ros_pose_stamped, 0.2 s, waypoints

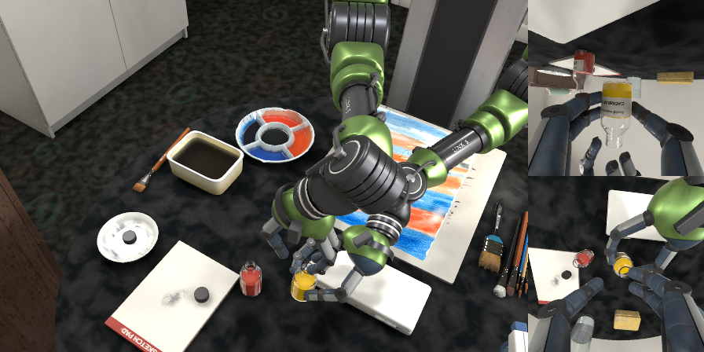R 661 -9 170, 0 0 -100, -20 98 0, 34, tips 0 -26 145, 12 25 147, -12 25 146. L 655 5 96, 76 -55 -34, 59 81 0, 31, tips 0 25 145, 12 -24 146, -12 -22 145. Camera 1043 170 835, -56 -36 -75, -54 84 0
right_pose: {position: {x: 0.6611, y: -0.0086, z: 0.1701}, orientation: {x: 0.101, y: -0.995, z: 0.001, w: 0.000}}
right_gripper: {position: 0.0345}
right_thumb: {thumb_x: 0.0000, thumb_y: -0.0264, thumb_z: 0.1451}
right_index: {index_x: 0.0115, index_y: 0.0253, index_z: 0.1468}
right_middle: {middle_x: -0.0115, middle_y: 0.0251, middle_z: 0.1464}
left_pose: {position: {x: 0.6551, y: 0.0050, z: 0.0964}, orientation: {x: 0.252, y: 0.780, z: -0.177, w: 0.545}}
left_gripper: {position: 0.0306}
left_thumb: {thumb_x: 0.0000, thumb_y: 0.0246, thumb_z: 0.1445}
left_index: {index_x: 0.0115, index_y: -0.0238, index_z: 0.1457}
left_middle: {middle_x: -0.0115, middle_y: -0.0225, middle_z: 0.1452}

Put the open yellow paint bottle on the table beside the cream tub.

right_pose: {position: {x: 0.6586, y: 0.0016, z: 0.1701}, orientation: {x: 0.088, y: -0.996, z: 0.002, w: 0.001}}
right_gripper: {position: 0.0350}
right_thumb: {thumb_x: 0.0000, thumb_y: -0.0266, thumb_z: 0.1451}
right_index: {index_x: 0.0115, index_y: 0.0252, index_z: 0.1465}
right_middle: {middle_x: -0.0115, middle_y: 0.0254, middle_z: 0.1465}
left_pose: {position: {x: 0.6551, y: 0.0046, z: 0.0966}, orientation: {x: 0.252, y: 0.780, z: -0.177, w: 0.545}}
left_gripper: {position: 0.0156}
left_thumb: {thumb_x: 0.0000, thumb_y: -0.0089, thumb_z: 0.1288}
left_index: {index_x: 0.0115, index_y: 0.0070, index_z: 0.1319}
left_middle: {middle_x: -0.0115, middle_y: 0.0062, middle_z: 0.1321}
